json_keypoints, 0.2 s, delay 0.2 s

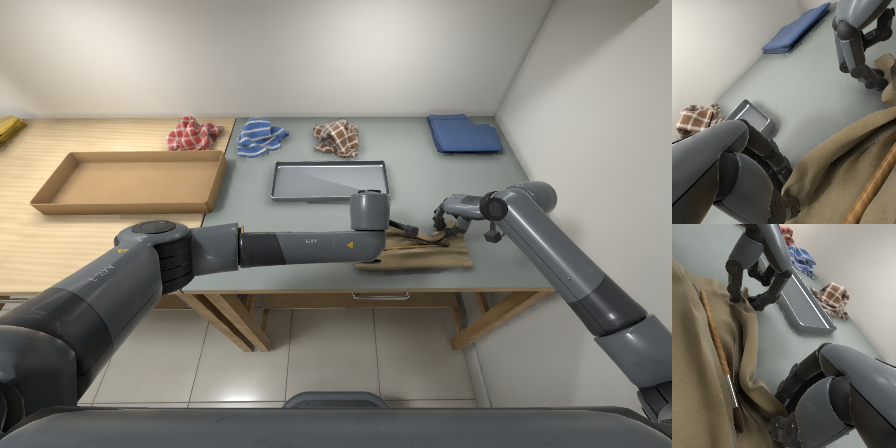R 544 -288 16, 0 0 -100, 75 67 0, 9, tips 17 36 123, 25 61 124, 6 62 125, -13 40 66. L 551 -106 16, 0 0 -100, -97 26 0, 12, tips 17 -33 123, 25 -62 125, 6 -61 124, -13 -40 66. Base. Head 0 54. Camera 122 0 629, 58 0 -81, 0 -100 0
{"right": {"points": [544.0, -287.6, 135.9, 533.2, -297.4, 15.9, 554.9, -278.1, 15.9], "thumb": [16.9, 35.8, 122.8], "index": [24.8, 61.0, 124.2], "middle": [5.6, 61.7, 124.5], "ring": [-13.1, 39.9, 66.0]}, "left": {"points": [550.9, -106.1, 136.4, 535.4, -102.2, 16.4, 566.0, -110.3, 16.4], "thumb": [16.8, -33.2, 123.3], "index": [24.8, -61.7, 124.8], "middle": [5.6, -61.1, 124.2], "ring": [-13.1, -40.1, 66.1]}, "base": [0.0, 0.0, 0.000], "head": [0.000, 0.949]}

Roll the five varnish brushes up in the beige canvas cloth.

{"right": {"points": [542.7, -289.3, 134.9, 535.1, -296.3, 14.9, 550.0, -283.0, 14.9], "thumb": [20.7, 65.8, 107.8], "index": [23.5, 44.1, 117.4], "middle": [5.6, 45.5, 116.7], "ring": [-13.2, 40.4, 61.2]}, "left": {"points": [548.4, -106.0, 134.1, 538.2, -103.4, 14.2, 557.6, -108.6, 14.1], "thumb": [20.8, -63.6, 110.2], "index": [23.6, -45.7, 118.7], "middle": [5.6, -48.1, 117.9], "ring": [-13.1, -40.1, 61.5]}, "base": [-0.1, 0.0, 0.000]}
